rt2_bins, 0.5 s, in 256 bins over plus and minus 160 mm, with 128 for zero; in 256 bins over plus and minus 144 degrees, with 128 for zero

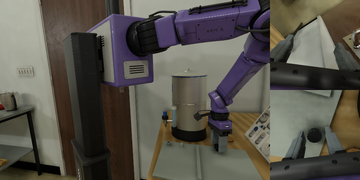R 343 -317 31, 0 0 -100, 50 87 0, 46. L 326 385 312, 0 0 -100, 0 100 0, 94. Base. Camera -271 -642 398, 53 83 -17, 84 -55 -6

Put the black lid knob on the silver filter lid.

0 128 128 128 128 128 128 178 128 128 128 128 128 128 0 128 128 128
